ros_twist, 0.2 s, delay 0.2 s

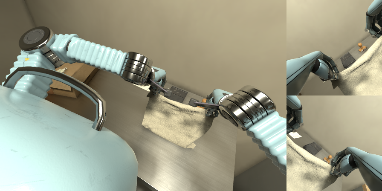R 559 -159 1092, -1 0 -100, 100 7 -1, 0, tips 16 83 125, 25 97 127, 7 97 127, -11 93 123, -28 95 106. L 544 55 1094, 0 0 -100, -100 -7 0, 0, tips 16 -82 125, 24 -97 126, 6 -98 126, -11 -96 122, -27 -99 107. Camera 135 -91 1462, 66 33 -68, 51 -85 9

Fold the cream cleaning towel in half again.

right_twist: {linear: {x: 0.124, y: 0.010, z: -0.107}, angular: {x: 0.00, y: 0.00, z: 0.00}}
right_gripper: {position: 0.000}
right_thumb: {thumb_x: 0.000, thumb_y: 0.000, thumb_z: 0.000}
right_index: {index_x: 0.000, index_y: 0.000, index_z: 0.000}
right_middle: {middle_x: 0.000, middle_y: 0.000, middle_z: 0.000}
right_ring: {ring_x: 0.000, ring_y: 0.000, ring_z: 0.000}
right_little: {little_x: 0.000, little_y: 0.000, little_z: 0.000}
left_twist: {linear: {x: 0.129, y: 0.006, z: -0.107}, angular: {x: 0.00, y: 0.00, z: 0.00}}
left_gripper: {position: 0.000}
left_thumb: {thumb_x: 0.000, thumb_y: 0.000, thumb_z: 0.000}
left_index: {index_x: 0.000, index_y: 0.000, index_z: 0.000}
left_middle: {middle_x: 0.000, middle_y: 0.000, middle_z: 0.000}
left_ring: {ring_x: 0.000, ring_y: 0.000, ring_z: 0.000}
left_little: {little_x: 0.000, little_y: 0.000, little_z: 0.000}
